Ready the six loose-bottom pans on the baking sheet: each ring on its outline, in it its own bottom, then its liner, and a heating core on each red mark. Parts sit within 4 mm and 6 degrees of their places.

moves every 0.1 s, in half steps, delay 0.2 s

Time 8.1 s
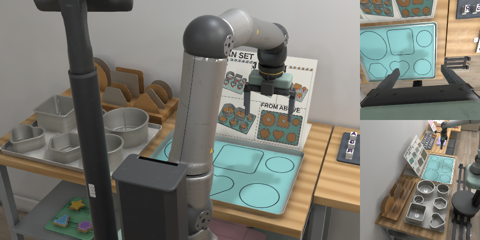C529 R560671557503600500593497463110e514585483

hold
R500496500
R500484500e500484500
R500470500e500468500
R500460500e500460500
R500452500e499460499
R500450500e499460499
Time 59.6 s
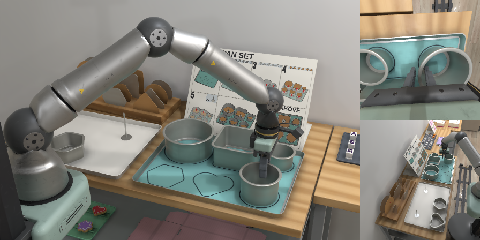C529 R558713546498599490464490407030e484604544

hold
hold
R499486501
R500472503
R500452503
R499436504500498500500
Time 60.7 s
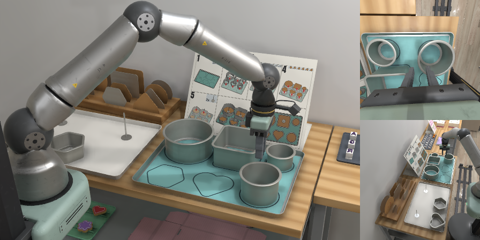C529 R549693550498600491476491403030e473589543

R420502527501466501500
R418500526503466503500
R417500524503466503500
R418500523501466504500
R421500526501466504500
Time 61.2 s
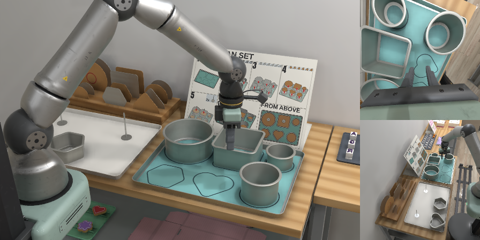C529 R527694558499600493509493401030e460577542

R422498527503466503500
R420496527503466503500
R421498529501466501500
R422502530501466501500
R421500532503466503500
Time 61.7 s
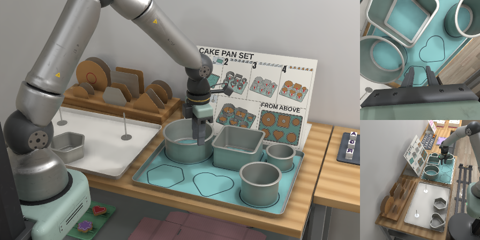C529 R507693565499600494538495408030e449569540

R421498532503466503500
R418500532501464504500
R420500530503466503500
R418500529503466503500
R415502529503466503500
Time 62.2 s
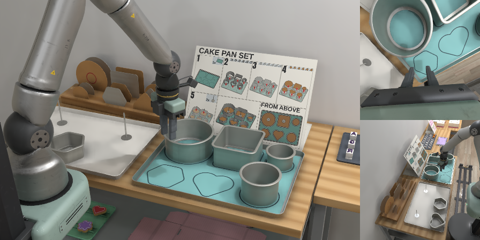C529 R484693574499600496567498426030e439564539

R420502530501466501500
R421500529501466501500
R420498530503466503500
R417498530503466503500
R415498529503466503500
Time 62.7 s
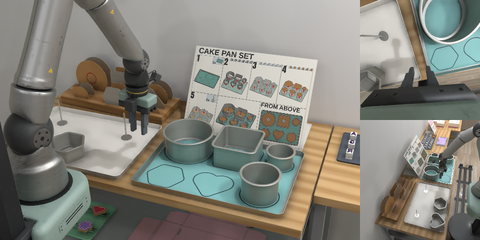C529 R461693582499600498587500452030e431561539

R415498529503466503500
R417500530503466503500
R420502530501466504500
R420504530501466504500
R421508529503466503500
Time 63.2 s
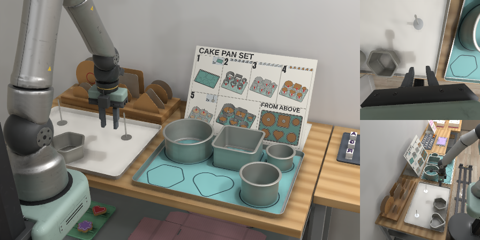C529 R437693590497600499599503483030e424560541

R427524526503468503500
R438542523501472501500
R465558516501484501500
R489566506
R501562499
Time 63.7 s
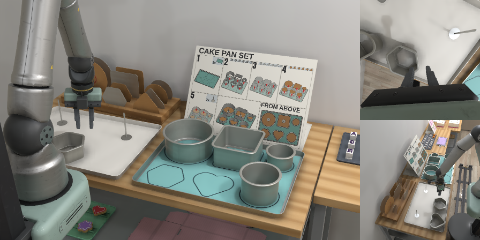C529 R418700597495600500599505513030e423565552

R501556499
R499548499
R497542500
R497534500
R499522499
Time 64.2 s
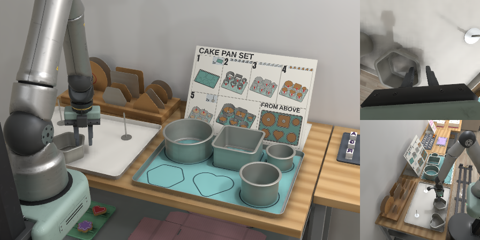C529 R417717597495600500599505513030e425574565

R501510499
hold
hold
hold
R497500500500500500488
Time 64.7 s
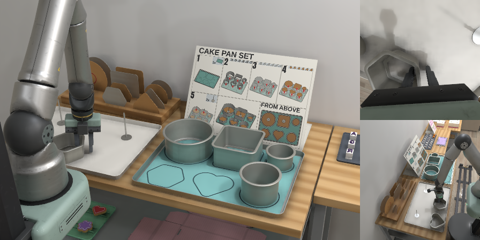C529 R417720597495600500599505513030e425576568

R494500500500500500470
hold
hold
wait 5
R500488500
R499474499
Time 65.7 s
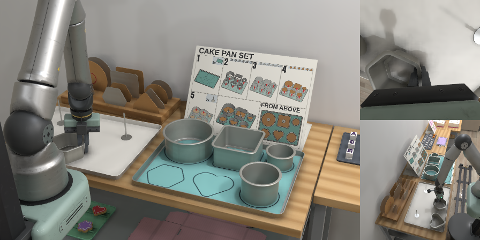C529 R416720597495600500599505513007e425576568

R500452497
R503434500
R501420501
R503414500
R524426490
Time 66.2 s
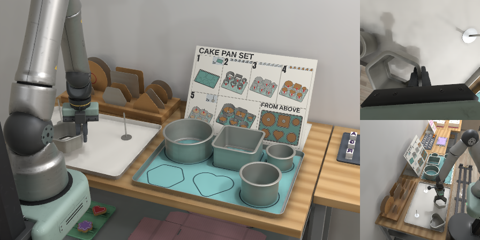C529 R416703597495600500599505513007e423567555

R548448477
R571476469
R582496463
R586504461
R586504461
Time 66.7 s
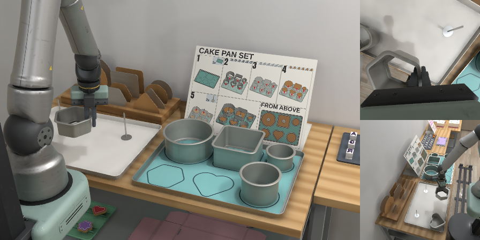C529 R431694590495600500599505513007e426560540

R586504464
R590504466
R593502463
R592500461
R589502464
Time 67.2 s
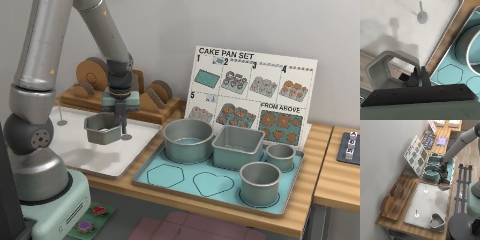C529 R456695580494600500599505513007e435561536

R588502466
R585502466
R583500464
R585498466
R583500467
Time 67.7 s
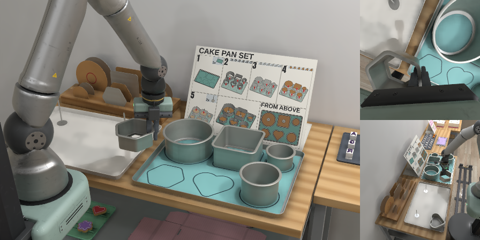C529 R480695570494600500599505513007e446564532

R571512471
R555526479e544524493
R532542487
R513554496
R503554500
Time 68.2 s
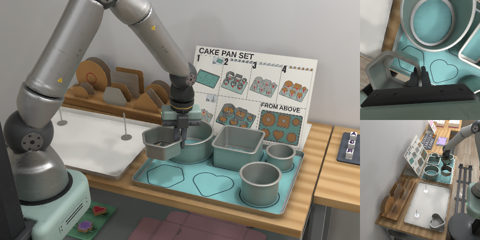C529 R497701563494600500599506513007e458571530

R500546500
R500532500
R500520500
R500510500
hold
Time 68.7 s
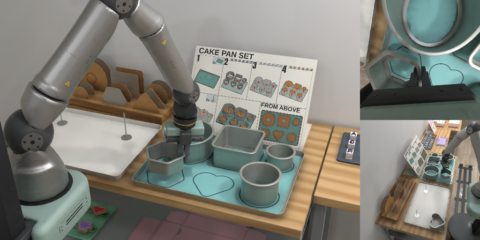C529 R498712563495600500599505513007e464577534

hold
R496510499
R494520497
R496524499
R497522497
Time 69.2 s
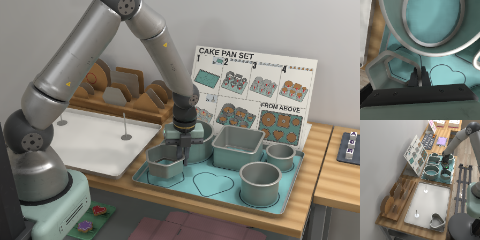C529 R497715563495600500599505513007e466578535

R499520499
R499516499
R499514499
R500512497
R501508499
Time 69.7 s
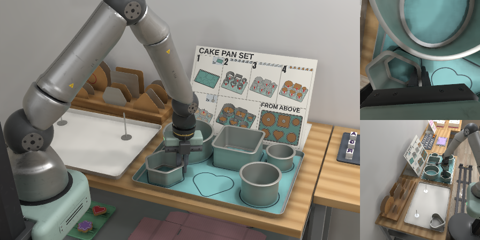C529 R497720562495600500599505513007e468581536

R501508499
hold
R499508499
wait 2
R501506499500502500500
R503506500
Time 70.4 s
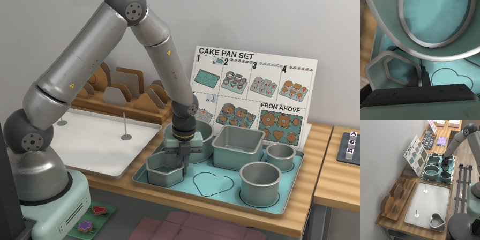C529 R497720563495600500599505513007e469581537

hold
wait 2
R501502501
R501500501
hold
hold
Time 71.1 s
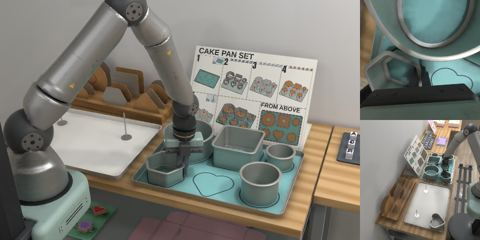C529 R497720563495600500599505512007e469582537

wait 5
R499502499
hold
hold
R500502500500500500523
hold
hold
hold
hold
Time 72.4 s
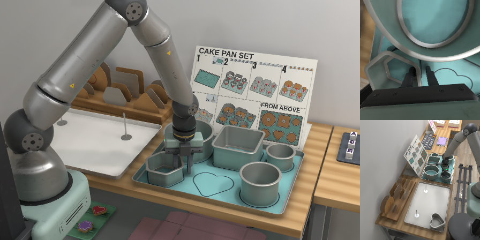C529 R497721563495600500599504512030e469582537

hold
R500488497
R500472497
R500450497
R497434497
R494416500500502500500
R484410507500504500500
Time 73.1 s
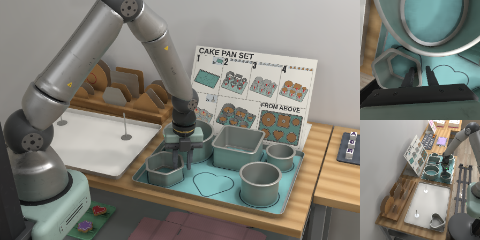C529 R497712562496600500599504512030e463575533

R456430516501512501500
R427458523500520503500
R411480530499526501500
R407494532500526500500
R407500529500526500500
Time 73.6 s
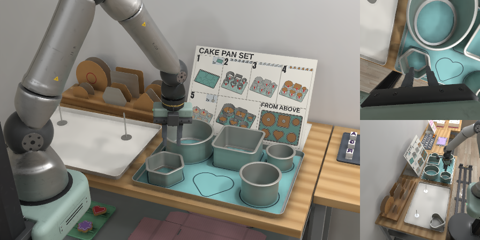C529 R485694566495600501600505500030e445564530

R408500527499528501500
R404502529500528503500
R403504527501526501500
R405502527500526500500
R408500530500526500500
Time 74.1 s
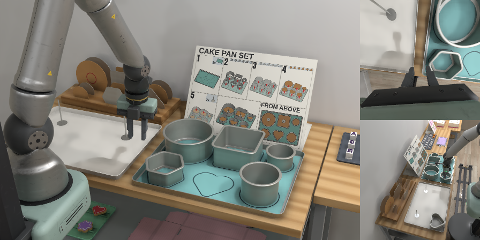C529 R456694575496600502596505472030e432560533

R408500530501526501500
R407502529501526501500
R407502529499526501500
R407502529499526501500
R407500529501528501500
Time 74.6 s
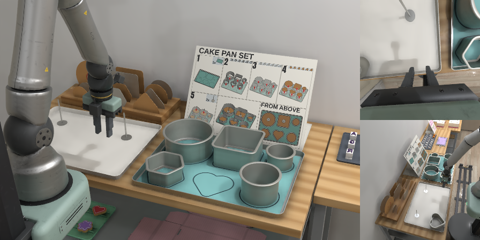C529 R430695583497600503586504449030e421558536

R405498530501528501500
R404498532500526500500
R403500530500526500500
R401502526501526501500
R405504522501528501500
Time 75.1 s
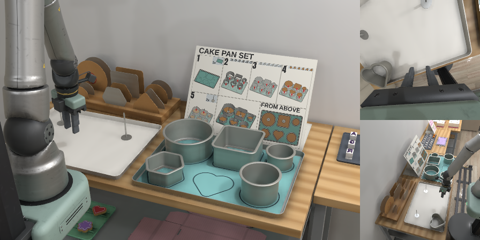C529 R406695590498600504571504430030e409559540

R408500524501528501500
R408500527499526501500
R408512527499526501500
R415530523501524501500
R446550512501514501500
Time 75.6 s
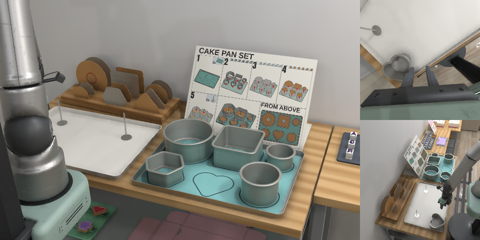C529 R380695597498600504551504414030e395562547

R480566503
R497566503
R499558504
R499552504
R500546503
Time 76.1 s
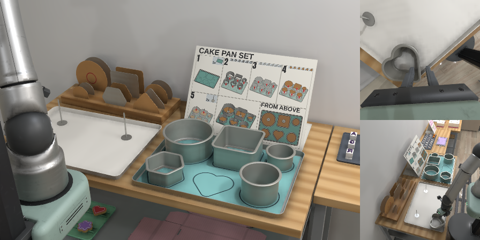C529 R370711600498600504543505410030e386571560

R500534503
R500522503
hold
hold
hold
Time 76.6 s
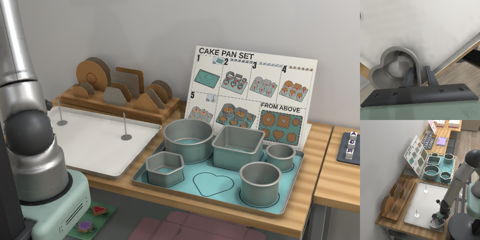C529 R370720601498600505543505410030e384577567

R500500500
R500500500500502500488
R500500503
hold
R500502503
